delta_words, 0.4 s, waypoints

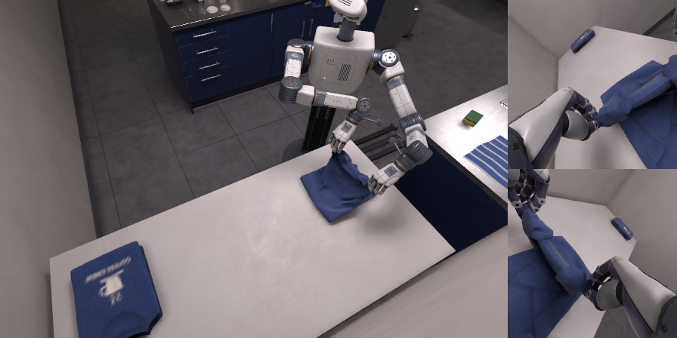R 405 994 834, -3 100 -4, -69 -5 -73, 1, tips 16 43 122, 21 59 125, 5 59 124, -12 56 122, -28 58 109. L 511 995 626, -5 100 -3, 91 6 42, 0, tips 16 -42 123, 21 -56 125, 4 -55 125, -13 -50 122, -28 -53 109. Base. Camera 1183, 0 81 59, 100 0 0

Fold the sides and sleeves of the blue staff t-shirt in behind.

R right 3 down 6 away 3 tipaway 0 close 1t500507497i500494498m500498499r500501500 L right 3 down 6 away 3 tipaway 0t501489496i499509497m500503499r500500500
